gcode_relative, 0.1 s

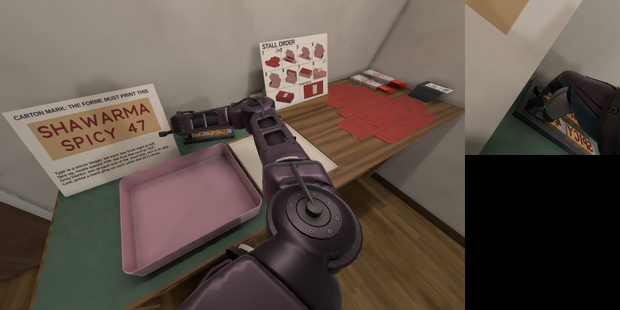R 621 -340 48, 18 -14 -97, 77 -60 23, 12, tips 14 22 104, 13 55 105, 6 38 53, -9 36 47, -18 35 43. Base. Head -49 49. Camera 103 -62 522, 43 -50 -75, -76 -65 0

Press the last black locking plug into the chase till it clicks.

G91 G1 X-0.8 Y0.0 Z-1.7 A0.0 B0.0 C0.0 S0.0
